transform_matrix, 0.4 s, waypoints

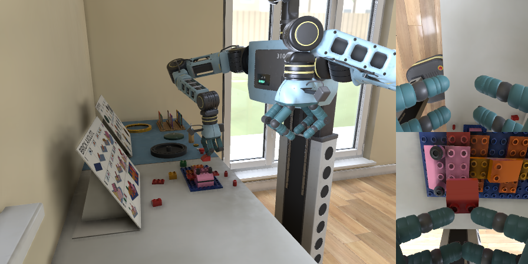R 282 -143 110, -8 3 -100, -32 -95 0, 14, tips 19 -14 109, 19 16 110, -19 6 104, -19 -6 104. L 422 339 318, 0 1 -100, 94 -34 0, 22, tips 19 19 109, 19 -19 109, -19 -19 109, -19 19 109. Base. Camera 941 732 511, -54 -80 -27, -83 56 -1
right matrix: 0.943 -0.322 -0.083 0.282 -0.321 -0.947 0.030 -0.143 -0.088 -0.002 -0.996 0.110; gripper: 0.014; thumb: 0.019 -0.014 0.109; index: 0.019 0.016 0.110; middle: -0.019 0.006 0.104; ring: -0.019 -0.006 0.104
left matrix: 0.337 0.941 0.002 0.422 0.941 -0.337 0.005 0.339 0.006 0.000 -1.000 0.318; gripper: 0.022; thumb: 0.019 0.019 0.109; index: 0.019 -0.019 0.109; middle: -0.019 -0.019 0.109; ring: -0.019 0.019 0.109
base: 0.000 0.000 0.000

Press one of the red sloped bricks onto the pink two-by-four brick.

right matrix: 0.943 -0.323 -0.085 0.281 -0.322 -0.947 0.026 -0.146 -0.089 0.003 -0.996 0.083; gripper: 0.000; thumb: 0.019 -0.010 0.107; index: 0.019 0.009 0.106; middle: -0.019 0.008 0.106; ring: -0.019 -0.009 0.106
left matrix: 0.337 0.941 0.001 0.422 0.941 -0.337 0.006 0.339 0.006 -0.001 -1.000 0.318
